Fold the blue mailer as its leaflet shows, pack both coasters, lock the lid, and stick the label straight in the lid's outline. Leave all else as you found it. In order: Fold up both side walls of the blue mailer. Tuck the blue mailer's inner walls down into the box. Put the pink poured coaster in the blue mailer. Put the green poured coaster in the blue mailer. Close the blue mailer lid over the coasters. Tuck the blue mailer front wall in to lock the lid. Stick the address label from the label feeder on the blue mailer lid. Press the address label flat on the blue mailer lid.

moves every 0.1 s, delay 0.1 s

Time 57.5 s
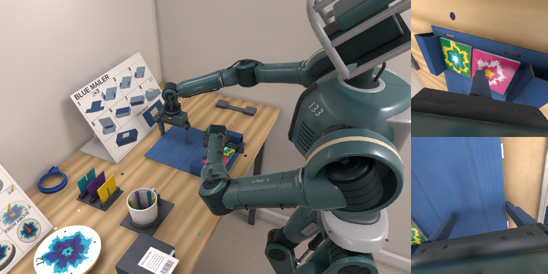C537 R470712529503600498411503545110e541639527 L510712494499587549450541424000e510653394

R507475496
R508471495
R511470494
R514470492
R516471491499500499486
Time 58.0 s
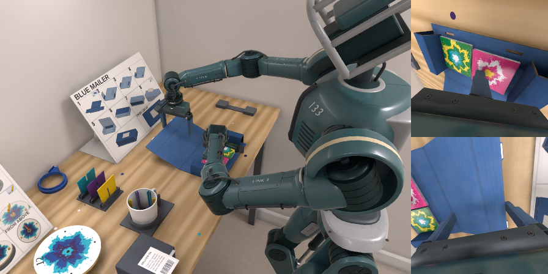C537 R473699527504600499411504545110e545633534 L510712495498587549450541424000e510653394

R517473491
R518475491499500499472
R522478489
R524479488499500499476
R524483488
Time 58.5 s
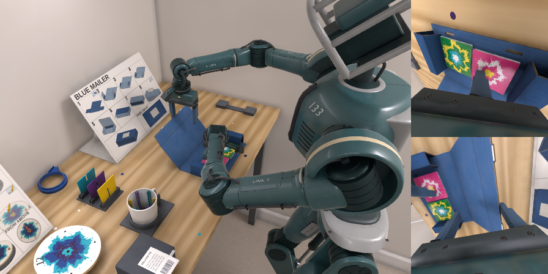C537 R482685523503600498411504545082e553627542 L510712495498587549450542424000e510653394

R521488490499500499480
R516498492500500501500
R511507494502500504479
R509516496
R507521497500499501479
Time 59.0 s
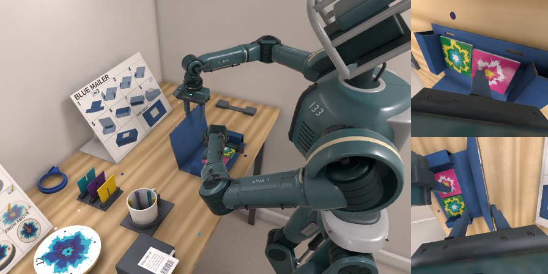C537 R492681518501600500411501545045e561625547 L510712495498587549450542424000e510653394

R504524498
R501522500500500500484
R499516501
R497511501
R497506501
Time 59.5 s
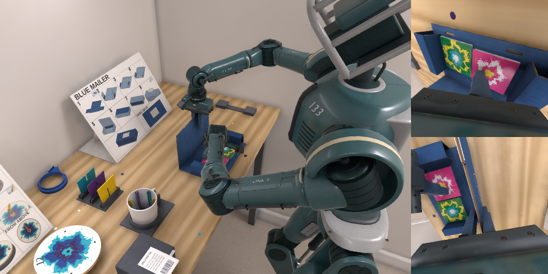C537 R494691517500600500411500545013e562629547 L510712495498587549450542424000e510653394

hold
hold
R500500501500500500487
hold
hold
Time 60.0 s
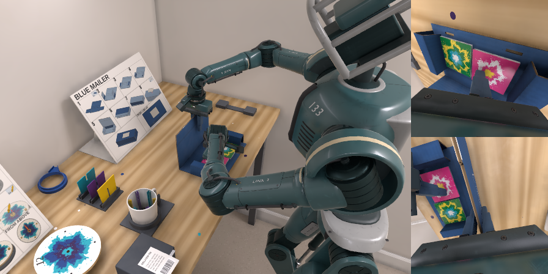C537 R493692517500600500411500545007e562630547 L510712495498587549450542424000e510653394

hold
hold
hold
R501493500
R503485499
R508480496
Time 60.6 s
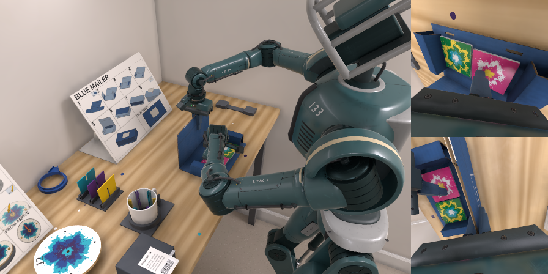C537 R493691517500600500411500545003e562629547 L510712495498587549450542424000e510653394

R513480494
R518481491
R522485489
R524490487
R523494487498499497515e510495505 L499505499
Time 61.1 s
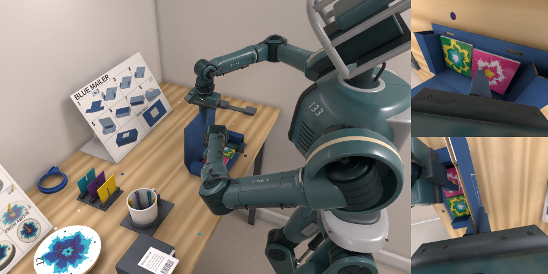C537 R501682514497600502411497545003e567626550 L510712495499587549450542424000e510653394

R516498491498499497511e505494503 L500500499
R510499494498499497527e502498501 L503493498
R513496494e505498502 L515485492
R523494488498500499530 L527480486
R533498483494500502500 L537485477e493499483
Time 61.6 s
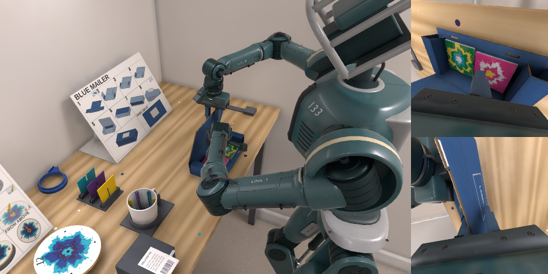C537 R509680509499600500410499545029e571624552 L514708493498588548450541424000e509652393

R538505481488500505527 L541490473e495501482
R540515481485500507500 L543493470
R538523481484500507515 L542491470500500500500
R531529484485500507500 L536490474
R522533489487500506500 L527488481
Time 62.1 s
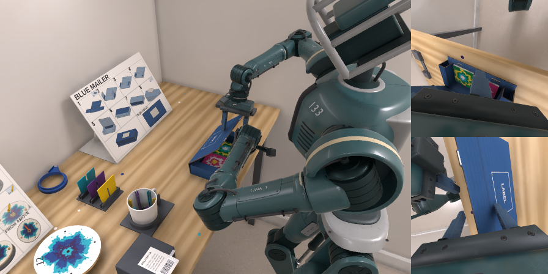C537 R528687500489597479411499545066e591623556 L535701478498587549450541424000e507654383

R513532494492500503500 L511490492
R507528497497500501500 L496493501
R502521499 L488496506
R500514500 L488498506e496492503
L493500504e497495502
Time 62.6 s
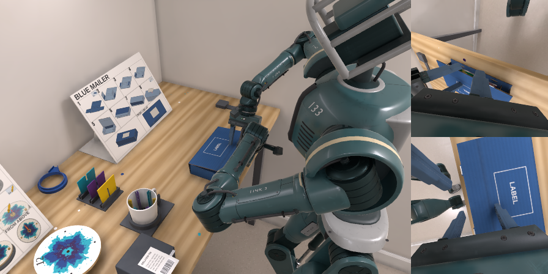C537 R533701497484594469411500545066e599625557 L537697476498587549450541424000e507653382

R500502500
hold
hold
L490507506
L481513511500501500500
L484516509
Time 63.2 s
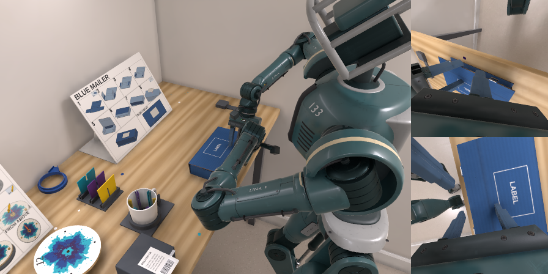C537 R533702497484594470411499545066e599625557 L535698478498587548450541424000e506652383

R498499500 L493514504500501500500
R489492501499501498500 L498512501
R476486503498501496500 L498510501
R460487502497501494500 L498508501
R450492499496500492500e450511492 L498506501
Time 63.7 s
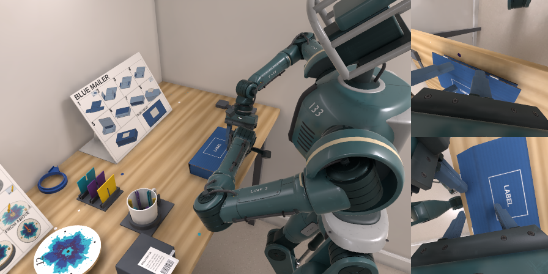C537 R528698498487594468411503546066e595626556 L530705480499587548449541425000e507654383

R446497497495500491500 L497506501
R448503497495500491500 L497506501
R459510497496500491500 L497506501
R472514497497500493500 L496505502
R488514497 L495505502
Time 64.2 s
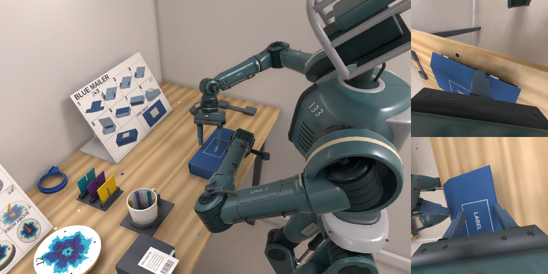C537 R503698496502592460413521544066e569633550 L529707481499587549449541425000e508655383

R500512496 L495505502
R505508497 L495505503
R505505498 L493505503
L492504504
R503503499 L490503505
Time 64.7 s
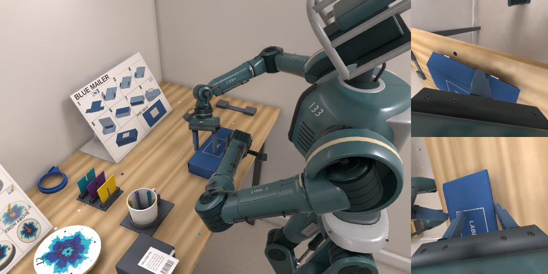C537 R501702495504591459413523544067e566636547 L527709482499588548449541425000e508655384

L490502505
L490501505
L490501505e498495503
R503502499 L491500505
R503504499501500501500 L494501503
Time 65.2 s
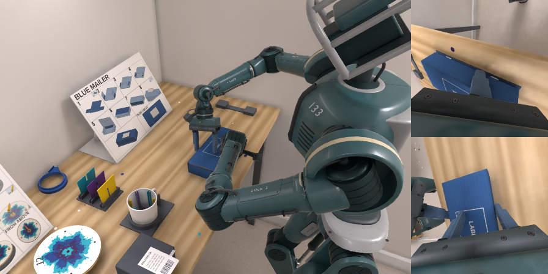C537 R501703495503591460413523545067e566636547 L524711484499588548449541424000e508655385

R502506499501500503500 L497502501
hold
R502504499
hold
hold
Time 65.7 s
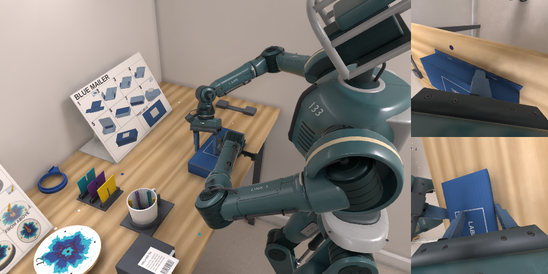C537 R501704495500592460413520545067e567636548 L523711484499588548449541425000e508655385

L501500499
R501504499501500500500 L504501498
R501506499501500501500 L505501498
R501507499501500502500 L503501498
L501501499
hold
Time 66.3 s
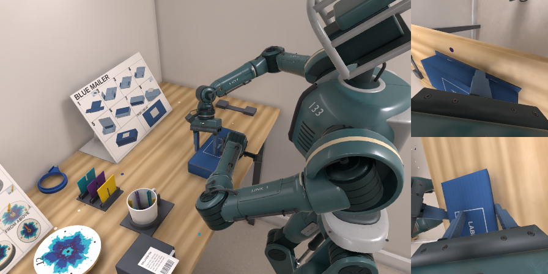C537 R501703495500592461413519545067e567636548 L524712483499588548449541425000e508655384

hold
R501505499500500499500 L497499501500502500500
R502503499500500498500 L494498501500503500500
R502502499500500498500 L492498502
L494498502500501500500
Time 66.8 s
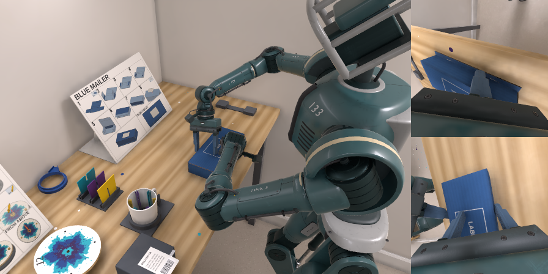C537 R501704495501592461413520545067e567636548 L523712483500588548447541426000e508655384

L495498503
L495499503
R502503499500500501500 L495500502
L496501502
R502504498
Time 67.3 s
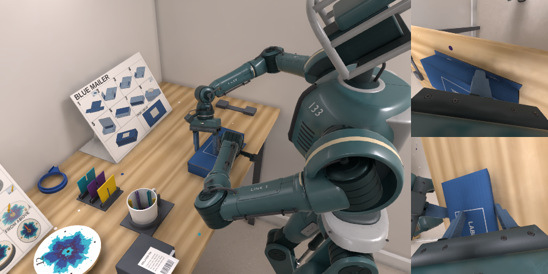C537 R501704495501592461413520545067e567636548 L523711484501588548446541426000e508654385

hold
L496501501
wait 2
L499500499
L502500498
R502503499 L504500497
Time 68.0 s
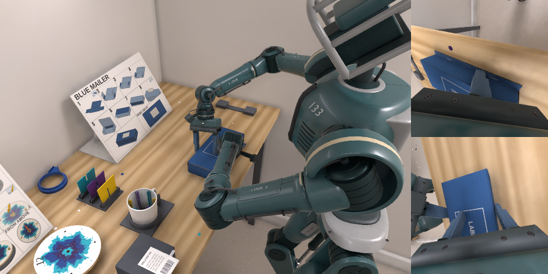C537 R501704495501592461413520545067e567636548 L523712484500588548446541426000e508654385

R502503499500500499500 L504500498
R502502499 L502500499
hold
hold
hold
R501505499501500501500 L500501500
